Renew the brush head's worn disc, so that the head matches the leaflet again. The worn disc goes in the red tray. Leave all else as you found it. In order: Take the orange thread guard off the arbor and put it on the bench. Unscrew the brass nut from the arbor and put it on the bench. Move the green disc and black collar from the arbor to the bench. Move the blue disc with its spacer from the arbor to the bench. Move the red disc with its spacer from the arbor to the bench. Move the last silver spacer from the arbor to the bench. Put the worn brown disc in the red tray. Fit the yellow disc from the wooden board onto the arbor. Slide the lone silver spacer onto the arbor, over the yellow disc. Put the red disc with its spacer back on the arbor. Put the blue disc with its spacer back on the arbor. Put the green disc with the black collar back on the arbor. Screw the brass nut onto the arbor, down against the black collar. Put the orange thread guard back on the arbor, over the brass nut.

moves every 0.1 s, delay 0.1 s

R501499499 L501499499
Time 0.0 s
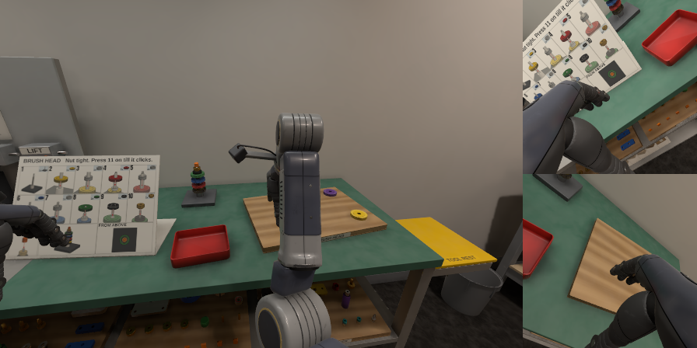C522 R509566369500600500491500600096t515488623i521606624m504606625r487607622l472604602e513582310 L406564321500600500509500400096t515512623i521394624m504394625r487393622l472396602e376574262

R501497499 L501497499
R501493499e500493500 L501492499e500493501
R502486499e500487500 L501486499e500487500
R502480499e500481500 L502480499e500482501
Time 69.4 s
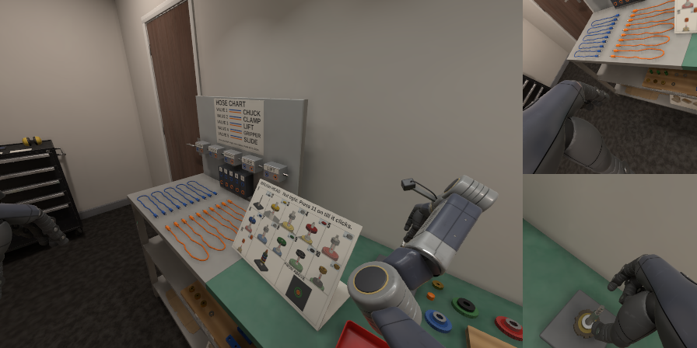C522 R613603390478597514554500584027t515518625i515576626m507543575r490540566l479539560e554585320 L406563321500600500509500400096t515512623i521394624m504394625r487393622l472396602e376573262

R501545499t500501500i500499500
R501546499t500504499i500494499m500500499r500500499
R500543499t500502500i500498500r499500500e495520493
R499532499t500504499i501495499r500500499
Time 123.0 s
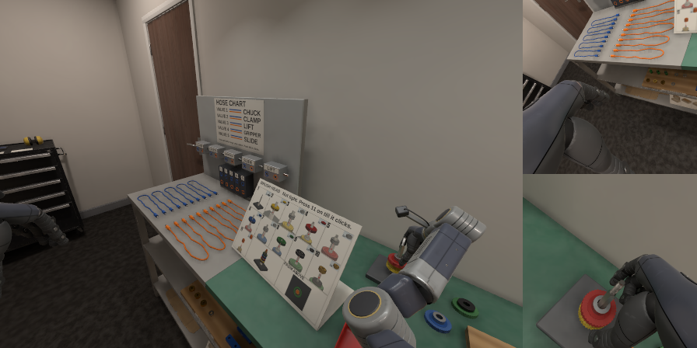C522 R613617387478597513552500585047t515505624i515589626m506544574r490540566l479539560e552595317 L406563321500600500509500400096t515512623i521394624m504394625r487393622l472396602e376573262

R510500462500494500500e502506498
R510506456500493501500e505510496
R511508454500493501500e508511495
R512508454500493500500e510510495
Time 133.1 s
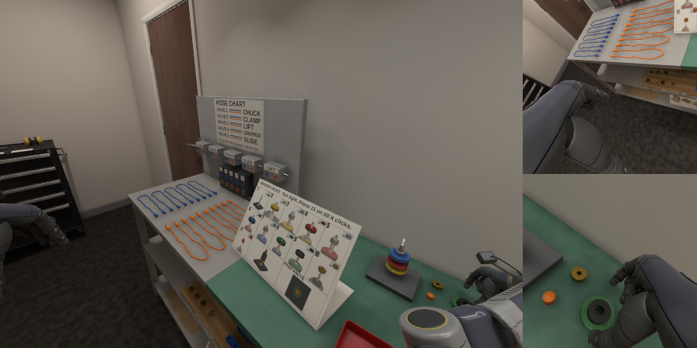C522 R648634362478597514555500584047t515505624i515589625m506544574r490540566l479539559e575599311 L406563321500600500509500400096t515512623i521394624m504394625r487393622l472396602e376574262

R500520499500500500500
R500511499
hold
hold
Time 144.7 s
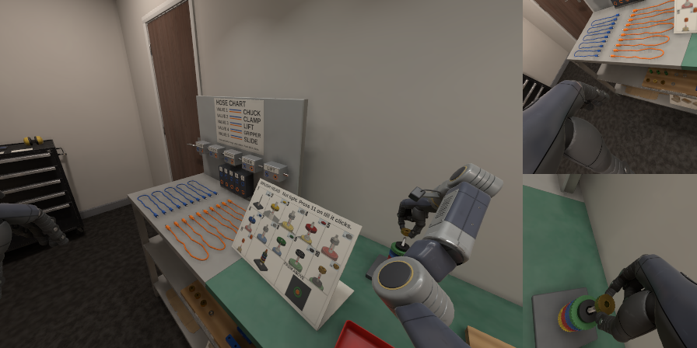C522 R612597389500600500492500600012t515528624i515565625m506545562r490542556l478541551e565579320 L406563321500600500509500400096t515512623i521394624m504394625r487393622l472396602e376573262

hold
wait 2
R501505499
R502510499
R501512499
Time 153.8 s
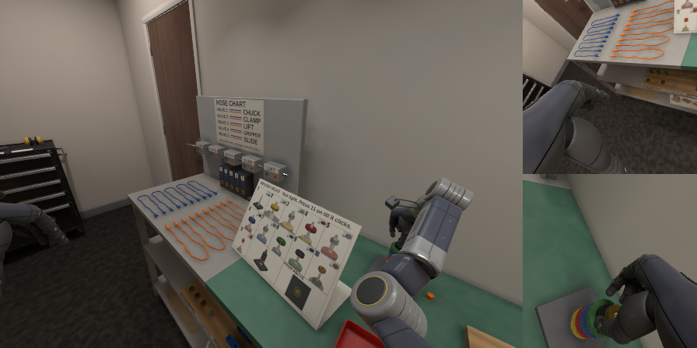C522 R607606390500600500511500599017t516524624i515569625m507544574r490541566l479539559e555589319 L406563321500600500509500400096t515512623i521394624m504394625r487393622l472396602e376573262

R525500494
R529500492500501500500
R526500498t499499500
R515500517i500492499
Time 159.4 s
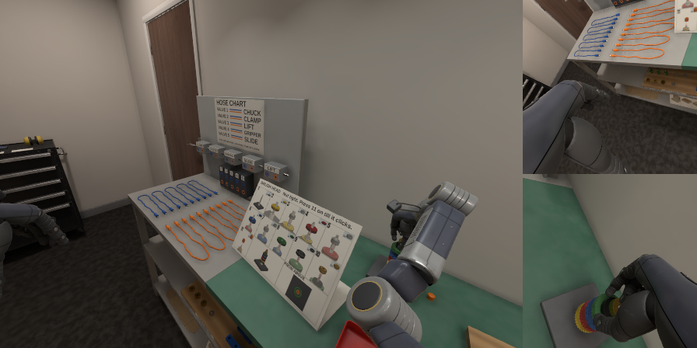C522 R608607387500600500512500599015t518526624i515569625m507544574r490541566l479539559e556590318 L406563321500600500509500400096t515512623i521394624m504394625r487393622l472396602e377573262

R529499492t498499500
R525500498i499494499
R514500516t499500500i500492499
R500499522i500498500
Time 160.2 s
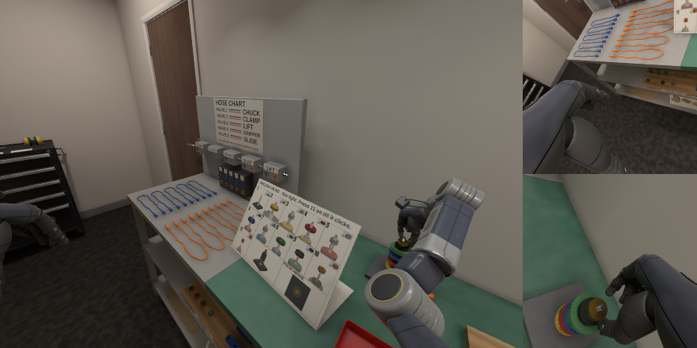C522 R612607393500600500512500599023t507518624i515569626m507544574r490541566l479539559e559586319 L406563321500600500509500400096t515512623i521394624m504394625r487393622l472396602e376573262

R483500482t511510500e479512498
R499501476t505506500
R516500487t500501500
R526499494t498499500
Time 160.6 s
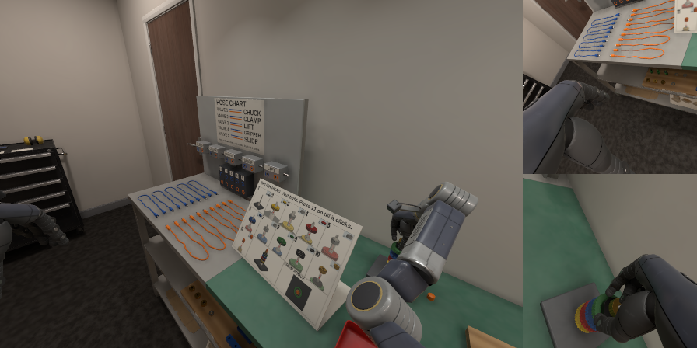C522 R607607387500600500512500599015t517526624i515569626m507544574r490541566l479539559e554590318 L406563321500600500509500400096t515512623i521394624m504394625r487393622l472396602e376573262

R529499492i499500500
R527500498
R517500516i499491499
R500499522i500497499
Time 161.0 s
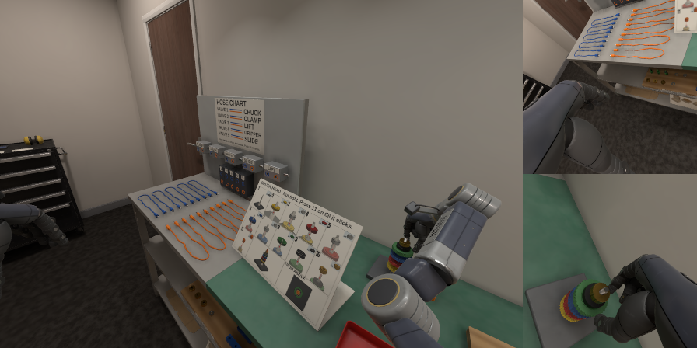C522 R617607386500600500512500599017t515525625i515571626m507544574r490541566l479539559e562587318 L406563321500600500509500400096t515512623i521394624m504394625r487393622l472396602e376573261

R484499510i500499500
R475499503i500501500
R473499506
R481499503t509500500i500502500
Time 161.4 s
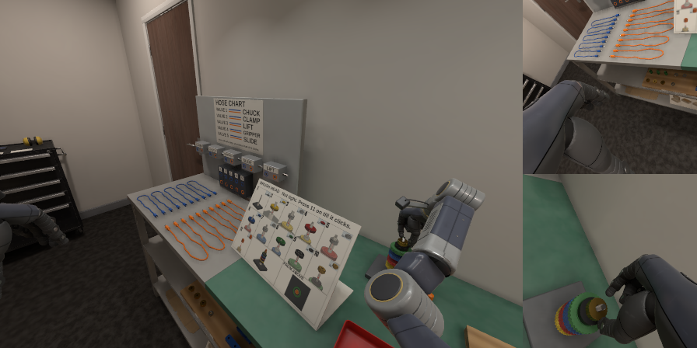C522 R612607393501600500512500599019t505522624i515569626m507544574r490541566l479539559e560586319 L406563321500600500509500400096t515512623i521394624m504394625r487393622l472396602e376573262

R497500491t516503501i500502500
R506500487501494500500t516507500e505499501
R506499492500483500500t507505500
R503499497500481500500t499501500
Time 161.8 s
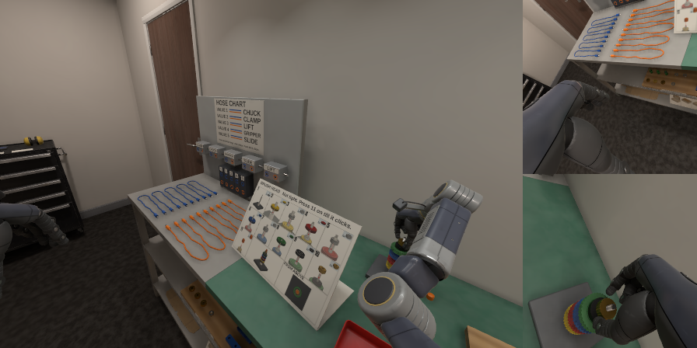C522 R612607390500600500508500600020t518522625i515570626m507544574r490541566l479539559e560587319 L406563321500600500509500400096t515512623i521394624m504394625r487393622l472396602e376573262

Rt496500500
Rt496499500
hold
R499499499
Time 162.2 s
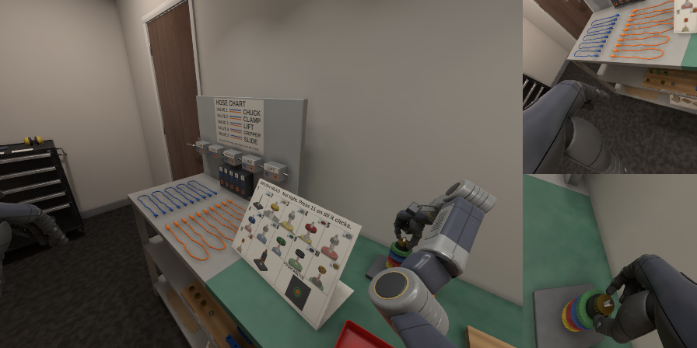C522 R612607390500600500491500600019t516523624i515571626m507544574r490541566l479539559e564585319 L406563321500600500509500400096t515512623i521394624m504394625r487393622l472396602e376573262

Rt499500500
hold
R500499498
R499499498t500505500i500495500
Ri500494500
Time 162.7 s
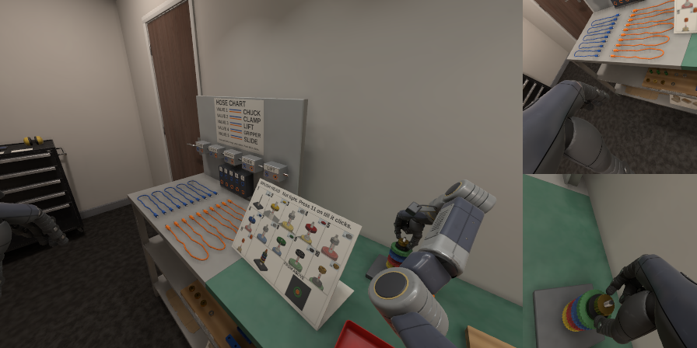C522 R612607390500600500491500600019t515523624i515571626m507544574r490541566l479539559e564585319 L406563321500600500509500400096t515512623i521394624m504394625r487393622l472396602e376573262

Rt500505500i500494500
R500500499t500500499
Rt501512497i502487497m500500499r500500499l500501499
Rt502525492i504476491m500500497r500500497l501500498
Rt504534487i506468485l501500497
Rm500500497r500500497l501500497
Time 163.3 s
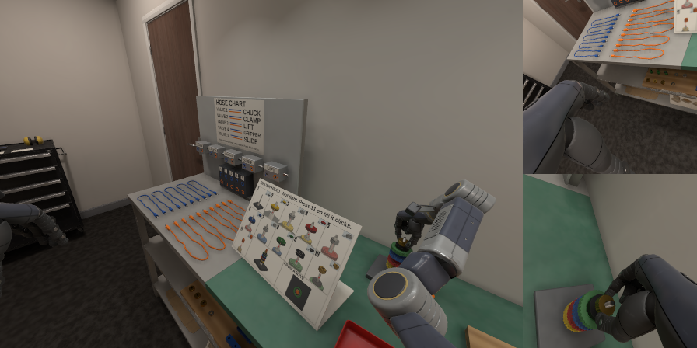C522 R612607390500600500491500600011t515528624i515564625m507544572r490540563l479539557e563585319 L406563321500600500509500400096t515512623i521394624m504394625r487393622l472396602e376573262

Rt504534486i506468485m500500497r500500497
Rm500500497r500500497l501500498
Rm500500497r500500497l500500498
R500499499500502500500
R500499499500515500500t505534486m500500497r500501497l500501498
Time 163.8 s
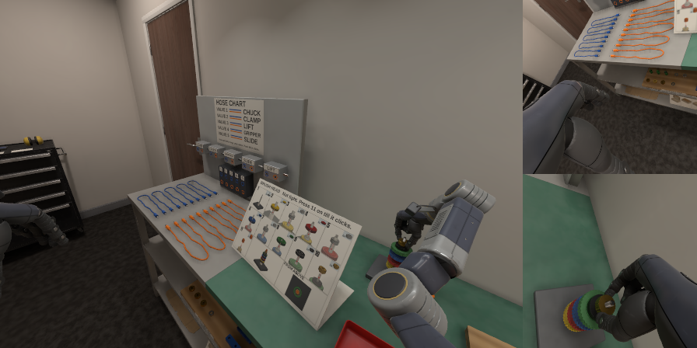C522 R612607390500600500491500600011t515528624i516564625m507544568r490540560l479539554e563585319 L406563321500600500509500400096t515512623i521394624m504394625r487393622l472396602e376573262

R500499499500530500500
R500499498500537500500m500500497r500501498l500501498
R501499498500535500500
R501499498500522500500t512533486m500501498r499501499l500501499
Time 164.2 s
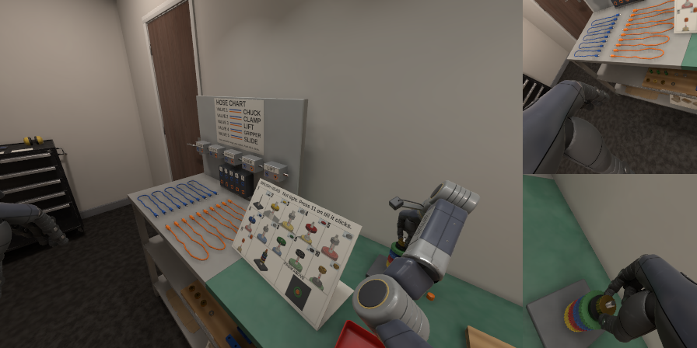C522 R612607390500600500535500594010t509529624i517564625m507544565r490541557l479540552e554590318 L406563321500600500509500400096t515512623i521394624m504394625r487393622l472396602e376573262

hold
hold
Rt510533486m500500499r500501499l500501500
R503499498500502499500
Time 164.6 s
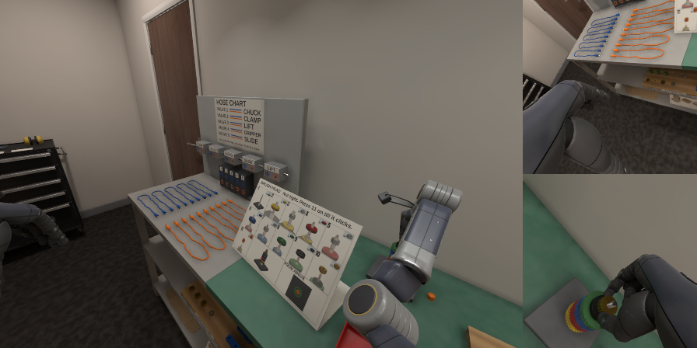C522 R612607390500600500546500589010t512529624i517564625m507545563r490542557l478541551e553591318 L406563321500600500509500400096t515512623i521394624m504394625r487393622l472396602e376573261

R503499498500509499500
R503499497500515500500e493499500
R503499497500511500500t510533486
hold
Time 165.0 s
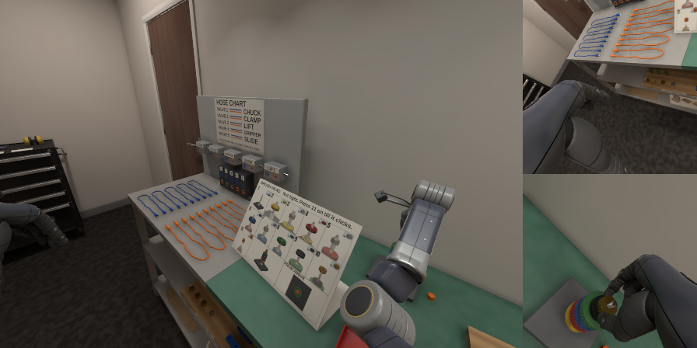C522 R612607390500600501557500582010t513529624i517564625m507545563r490543556l478542551e551591318 L406563321500600500509500400096t515512623i521394624m504394625r487393622l472396602e376573261

hold
R503499497499510500500t511533486i504469485
R503499497499517500500
R503499496500512500500
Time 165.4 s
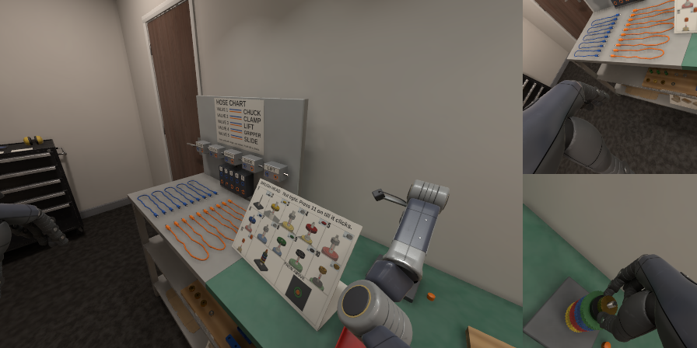C522 R611607390500600500564500577010t513529624i517564625m507545563r490543556l478542551e550591318 L406563321500600500509500400096t515512623i521394624m504394625r487393622l472396602e376573261

R503499496500505500500
hold
Rt512533486
R503499496500502500500
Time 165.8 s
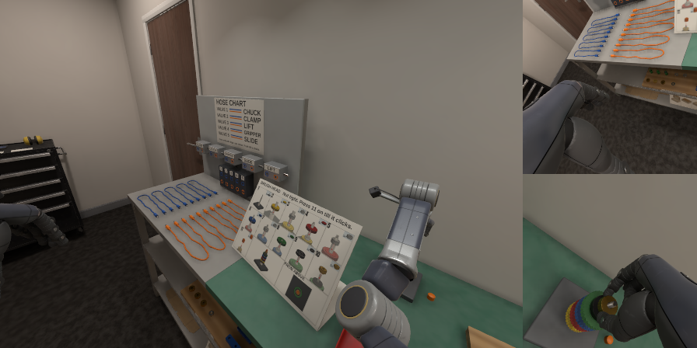C522 R611607390500600501571500570006t520533623i517563625m507545563r490543556l478542551e549591318 L406563321500600500509500400096t515512623i521394624m504394625r487393622l472396602e376573261

R504499494499509500500t498519492i504470486
R502499493499515500500t493507497
R500499492499512500500t492506498i503479490
R499498497500499500500t492504499i503483492
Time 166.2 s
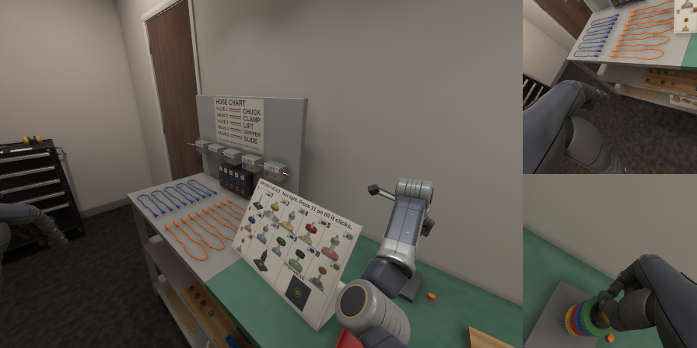C522 R612607390501600501581499559000t526552616i517553622m507545562r490543556l478542551e549591317 L406563321500600500509500400096t515512623i521394624m504394625r487393622l472396602e376573260

hold
Rt493506498i504479491
Ri504479490
hold
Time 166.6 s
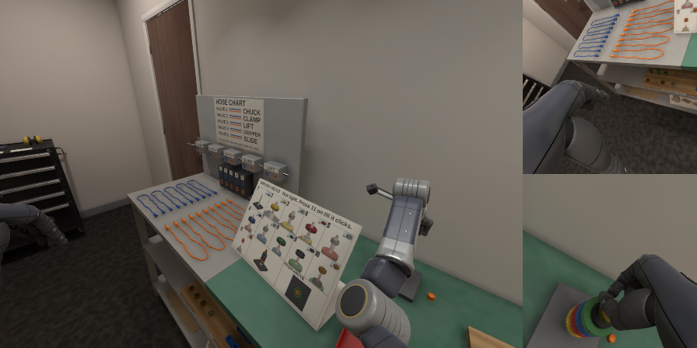C522 R612607391501600502579498561000t525553617i516554624m507545562r490543556l478542551e549591317 L406563321500600500509500400096t515512623i521394624m504394625r487393622l472396602e376573260

R499498497500500500500t490481507i499506502m499499506r500499504l501498504
Ri498508502m499499512r500497510l501497508
Ri499508502r500498509
Rt489482505
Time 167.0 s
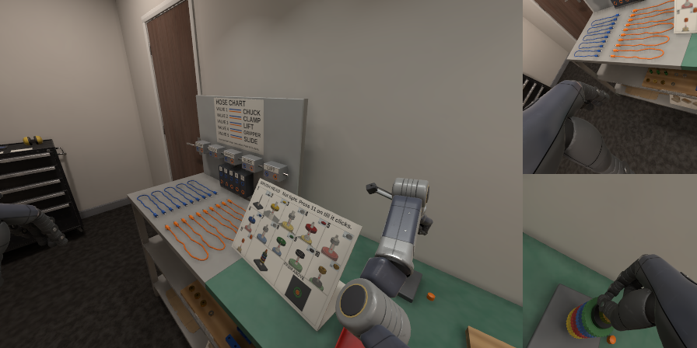C522 R612606392501600503579498561000t524547620i515561626m506543573r490540565l479539558e549590318 L406563321500600500509500400096t515512623i521394624m504394625r487393622l472396602e376573261

Rt488480505i500499500
Rt486478505l500500501
Rt485476505
Rt483475504
Rt482470504i500502500
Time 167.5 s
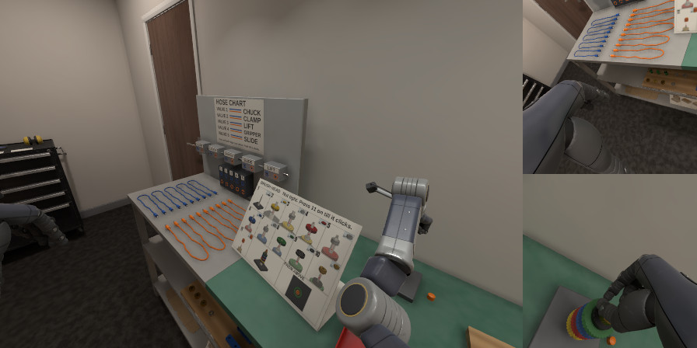C522 R612606392501600503579497561000t522544621i516561626m506544574r490540566l479539560e549590318 L406563321500600500509500400096t515512623i521394624m504394625r487393622l472396602e376573261

Rt481459501i499511499
Rt481454499i500512499
R502503496t490475496
Rt507507500
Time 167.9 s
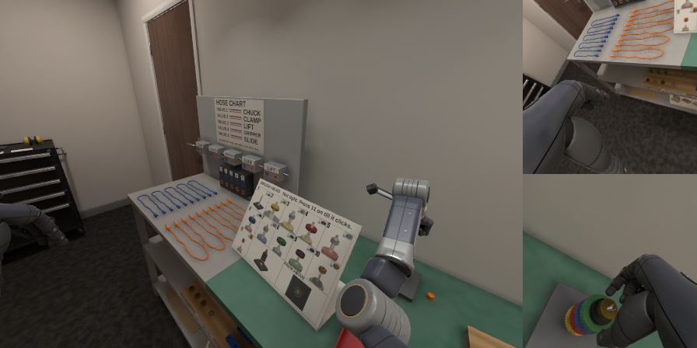C522 R612606392501600502579498561043t503500622i516572625m506544574r490540566l479539560e549591319 L406563321500600500509500400096t515512623i521394624m504394625r487393622l472396602e376573262

Rt511519502
Rt509518502
Rt504509500
Rt502504500
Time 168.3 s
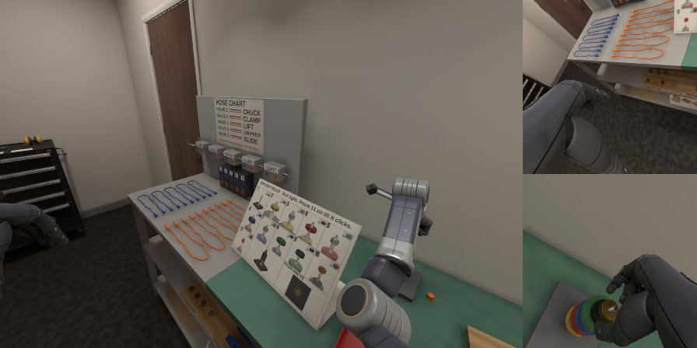C522 R612607392501600502579498561024t514519624i516573625m506544574r490540566l479539560e549591318 L406563321500600500509500400096t515512623i521394624m504394625r487393622l472396602e376573262

hold
hold
hold
R504496493500497500500t500496500i499505501
R509493486499493500500t500494500i499507501
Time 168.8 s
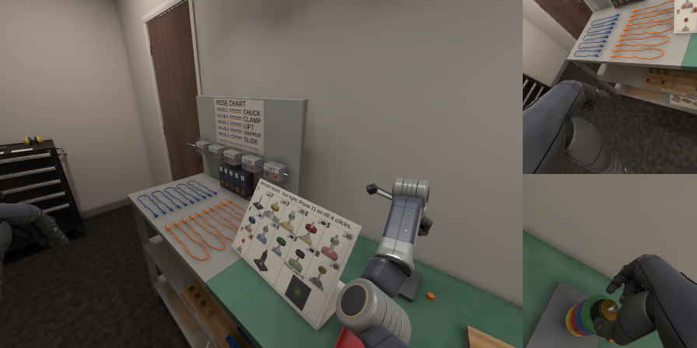C522 R612607392501600502579498561023t514520624i516573625m506544574r490540566l479539560e549591318 L406563321500600500509500400096t515512623i521394624m504394625r487393622l472396602e376573262

R514498480499489500500t501495500
R518506478500486501500
R519512476500484501500
R520515476500483500500t500499500
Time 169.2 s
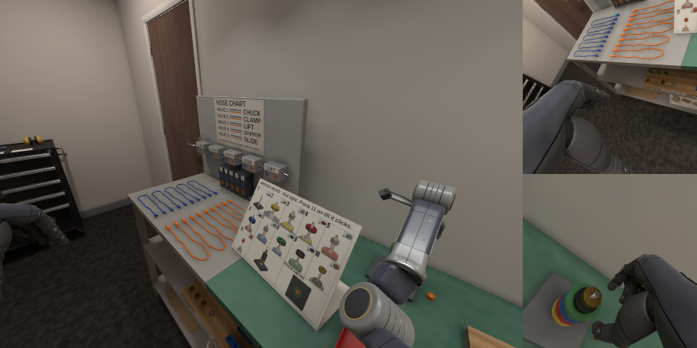C522 R618607383500600501566499575032t515515624i515579626m506544574r490540566l479539560e553594317 L406563321500600500509500400096t515512623i521394624m504394625r487393622l472396602e376573262

R520518476499483500500
R519521476499483500500
R517530478500485500500
R514538482500488501500
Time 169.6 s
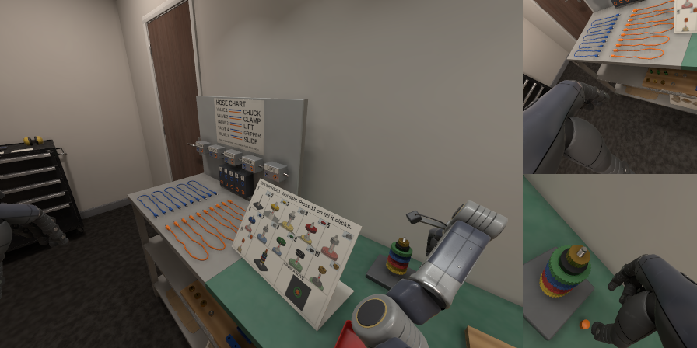C522 R626614374500600500547500588032t515514624i515580626m506544574r490540566l479539560e557598315 L406563321500600500509500400096t515512623i521394624m504394625r487393622l472396602e376573262

R508535489500493501500e503513493
R503526496
R499513499
hold
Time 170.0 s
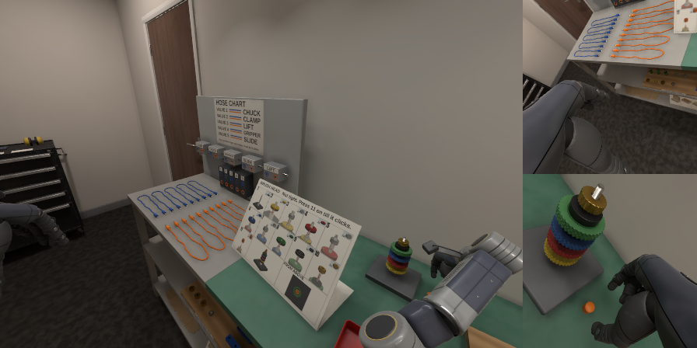C522 R629630369499600500536500593032t515514624i515580626m506544574r490540566l479539560e559605311 L406563321500600500509500400096t515512623i521394624m504394625r487393622l472396602e376573262

R500500499
hold
R501502499t500504500i500495500
R501512502
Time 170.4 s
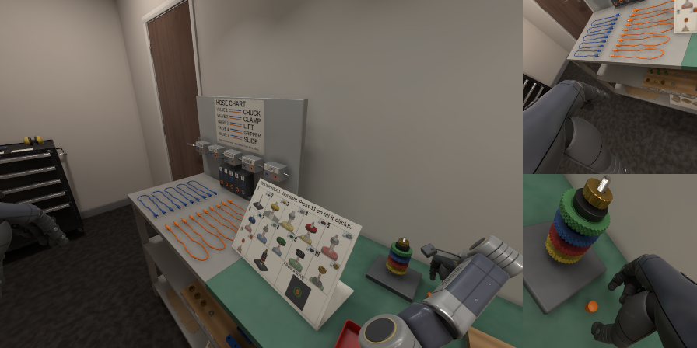C522 R629630369499600500536500593032t515514624i515580626m506544574r490540566l479539560e559605311 L406563321500600500509500400096t515512623i521394624m504394625r487393622l472396602e376573262

R501524504t500506499i501494499m500500499r500500499l500500499
R501526502t500502500i500495500m501500500r500499500l501500500
R501520500t500504500i500494500r500500501
R500511499m500500501r500500501
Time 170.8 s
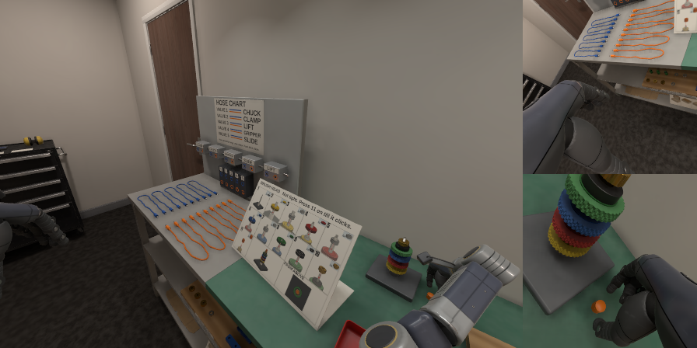C522 R630639370499600500536501593024t515519624i515573625m506544574r490540566l479539559e559608309 L406563321500600500509500400096t515512623i521394624m504394625r487393622l472396602e376573262

Rt500504500
Rt499500500i500498499
Rt500505499i500492498m500500498r500500498l500500499
R500500499t500502500i500496500m500500499r500500499l499500500
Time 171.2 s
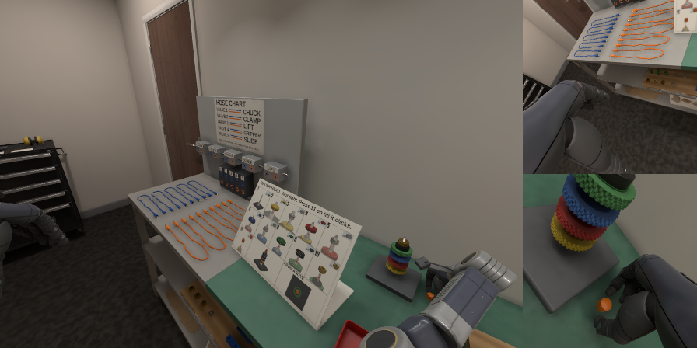C522 R630642370499600500536500593017t515523624i515567625m506544574r490540566l479539560e559610309 L406563321500600500509500400096t515512623i521394624m504394625r487393622l472396602e376573262

Rt500510500i500492501m500500501
Rt500510501i500498501m500500501r500500501
Rt500509500i501495500l501500500
Rt500503499i501493498
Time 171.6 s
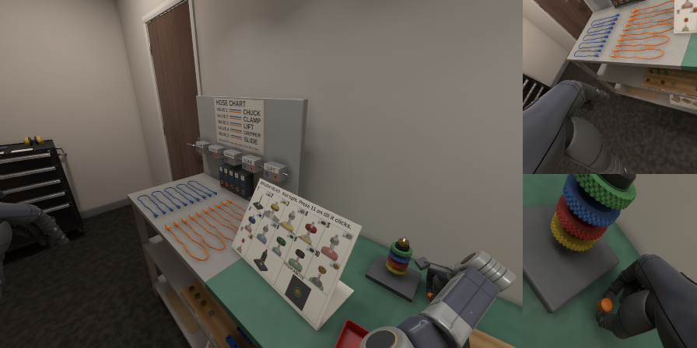C522 R630642370499600500536500593006t515532625i515562626m506543574r490540566l478539560e559610309 L406563321500600500509500400096t515512623i521394624m504394625r487393622l472396602e376573262

Rt501506497i502486496m500500497r500500497l501501498
Rt501512495i502482494l501500497
Rt501514495i502486495m500500497r500500497
Rt501517495i502486495m500500497r500500497l500500497
